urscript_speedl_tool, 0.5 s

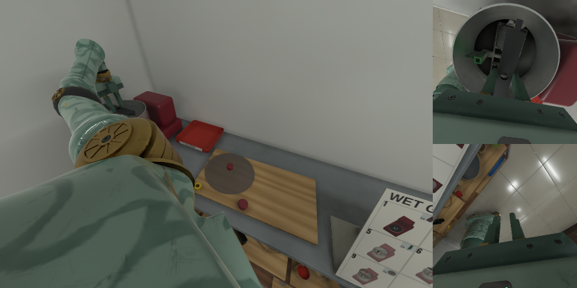R 539 453 -223, 0 100 0, 52 0 -85, 22. L -444 340 605, 1 100 0, 43 0 90, 31. Base. Head 64 43. Camera 598, 0 68 73, 100 0 0

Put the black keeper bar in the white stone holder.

speedl(in_tool([0.000, 0.000, 0.000, 0.00, 0.00, 0.00]), a=5) # right
rq_move(204) # right
speedl(in_tool([0.005, 0.001, 0.000, 0.00, -0.01, 0.02]), a=5) # left
rq_move(206) # left
set_base([0.000, 0.000, 0.000])
set_head([0.00, 0.00])
